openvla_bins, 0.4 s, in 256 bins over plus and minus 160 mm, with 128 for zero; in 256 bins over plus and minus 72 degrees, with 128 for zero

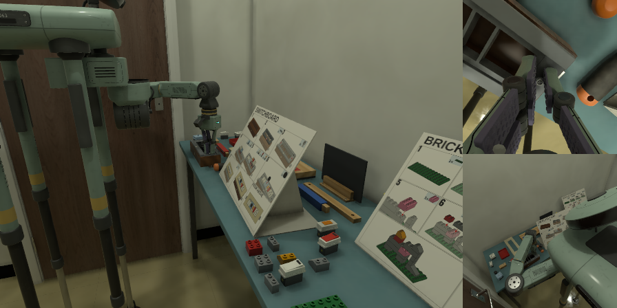R -88 -19 1179, 1 95 32, 82 18 -55, 8. Base. Camera 1184, -1 -95 -32

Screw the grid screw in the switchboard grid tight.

129 128 127 128 157 138 0 128 128 128
